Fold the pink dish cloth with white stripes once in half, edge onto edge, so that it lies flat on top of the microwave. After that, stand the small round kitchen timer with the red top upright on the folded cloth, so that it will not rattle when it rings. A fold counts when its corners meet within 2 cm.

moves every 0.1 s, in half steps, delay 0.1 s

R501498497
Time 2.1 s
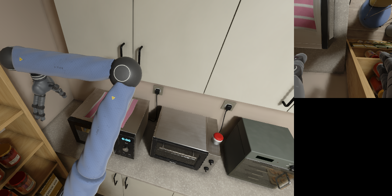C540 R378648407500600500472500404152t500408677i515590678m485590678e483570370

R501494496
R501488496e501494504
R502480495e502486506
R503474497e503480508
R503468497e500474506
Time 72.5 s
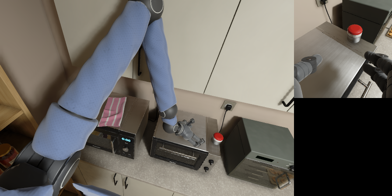C540 R585683394572562531535506407091t500442676i515556678m485556678e498520396

R518500498497494499500t500505500i500497500m500497500
R538502499495490498500t500501500i500499500m500499500
R542504498497490497500t500505500i500496500m500495500
R536502500497492497500t500499500i500499500m500499500e545506471
R532500501497494497500i500501500m500501500e575486424
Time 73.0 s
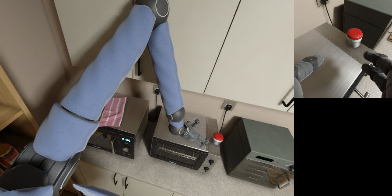C540 R593685394571561534541503409085t500446677i515554678m485553678e503522395

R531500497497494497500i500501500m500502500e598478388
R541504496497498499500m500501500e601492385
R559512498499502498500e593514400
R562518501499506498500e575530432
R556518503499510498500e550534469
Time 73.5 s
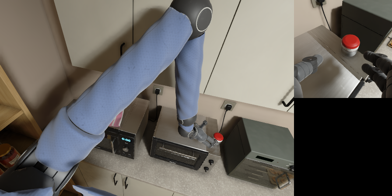C540 R606688394572561534542500409088t500444676i515554678m485554678e527519367

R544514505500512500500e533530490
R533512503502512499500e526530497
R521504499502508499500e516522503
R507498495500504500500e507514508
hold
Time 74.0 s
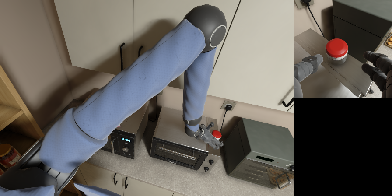C540 R617692395575560528535501406088t500444676i515554678m485554678e536525360

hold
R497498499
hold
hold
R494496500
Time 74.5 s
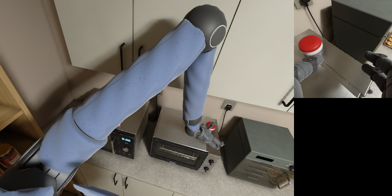C540 R617692395575561527534500406088t500444676i515554678m485554678e536525361

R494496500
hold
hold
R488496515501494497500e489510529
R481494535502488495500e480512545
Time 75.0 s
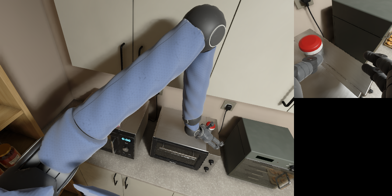C540 R617692396575560528535500406088t500444676i515554678m485554678e536525361

R479496552502486495500
R481500560502484495500e488522543
R488504555502484495500e495526538
R495506551502486495500e508528521
R502506542503490497500e517528506
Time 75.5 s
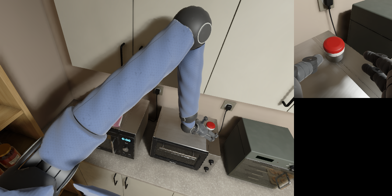C540 R613693411573556539547500412088t500444676i515554678m485554678e532528371

R501504532503492497500e516524503
R497502516
hold
hold
hold
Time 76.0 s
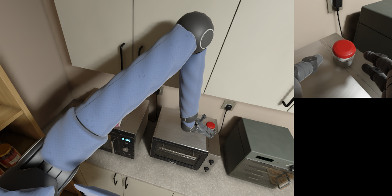C540 R613694417572554543551500414088t500444676i515554678m485554678e534531372

hold
hold
R499496496
R499494496e508506497
hold
hold
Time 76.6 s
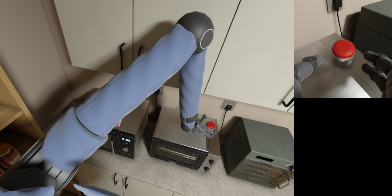C540 R613694417572554543551500414088t500444676i515554678m485554678e534531371

hold
R507504502500498500500t500502500i500499500m500499500e521518486
R517512506t500507500i500495500m500495500e540526469
R525516510t500503500i500498500m500498500e546534462
R526516512t500499500e545536465
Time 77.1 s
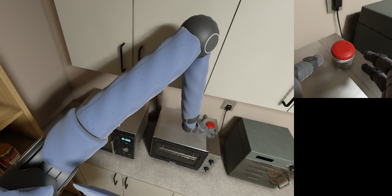C540 R616695418572554543552500415084t500446677i515553678m485553678e539533366

R521514511500498500500i500501500e538536471
R517512513t500498500e530530478
R512510510e526530484
R509506507e521526488
hold
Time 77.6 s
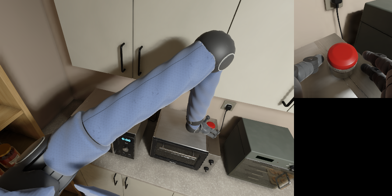C540 R622700421571555544553500415083t500446677i515552678m485552678e548540358

hold
Rt500504500i500496500m500496500
Rt500505500i500495500m500495500
Rt500505500i500495500m500495500
Rt500505500i500495500m500495500
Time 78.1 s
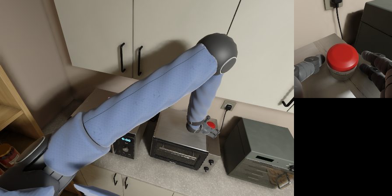C540 R623701422571555544553500415076t500450677i515549678m485548678e549541356

Rt500505500i500495500m500495500
R497496499t500505500i500495500m500495500
Rt500505500i500495500m500495500
Rt500505500i500495500m500495500
Rt500505500i500495500m500495500
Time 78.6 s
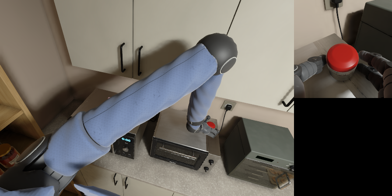C540 R623701422571555544553500415063t500456677i515542678m485542678e549541357

Rt500499500i500495500m500495500
Ri500495500m500499500
Ri500495500
Ri500494500
Rt500507499i500496499m500495499
Rt500519496i500488497m500486497
Rt500529492i500480494m500479495
Rt500530491i500478493m500478494
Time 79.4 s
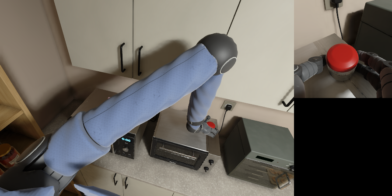C540 R623701422571555544553500415055t500459676i515535678m485537678e549541357

Rt500530491i500476493m500476494
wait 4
R496496499
hold
hold
hold
R484476491e471484538
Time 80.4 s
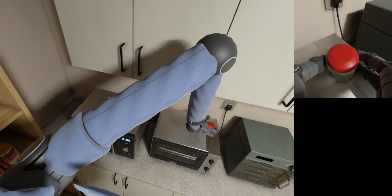C540 R623701422571555544553500415053t500459676i515534678m485536678e549541357

R469456484500504500500e437460572
R453446477e430452566
R447446470500504500500e451454529
R441444466e465452498
R433440461502502499500e465448487
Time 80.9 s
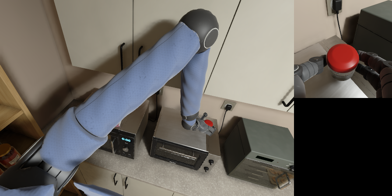C540 R612690417572555542550500414053t500459676i515534678m485536678e535529367

R424438460e460446489
R417440464500502500500e455446493
R411444471e443450508
R407446478e430454525
R405452485e426460536
